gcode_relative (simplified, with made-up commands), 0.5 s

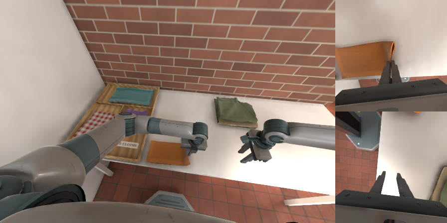R 410 -350 936, 0 0 -100, 100 -1 0, 40. L 420 -76 851, -1 7 -100, 4 -100 -7, 5. Base. Head 8 50. Camera 132 8 1577, 63 9 -77, 14 -99 0

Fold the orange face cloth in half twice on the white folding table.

T2 G91 G1 X-0.7 Y23.2 Z29.1 A-4.1 B-0.1 C0.0 S4.3
